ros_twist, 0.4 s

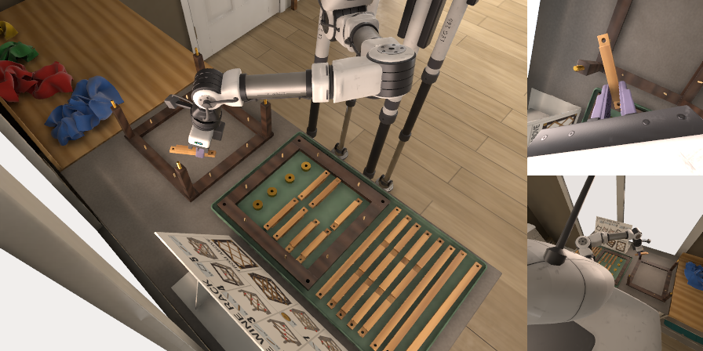R 755 -21 166, 15 -21 -97, -81 -59 0, 15. Base. Camera 1024 527 934, -35 -41 -84, -72 70 -4

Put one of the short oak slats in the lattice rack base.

twist: {linear: {x: 0.034, y: -0.061, z: -0.179}, angular: {x: 0.01, y: 0.00, z: 0.31}}
gripper: {position: 0.000}
cmd_vel: {linear: {x: 0.000, y: 0.000}, angular: {z: 0.000}}
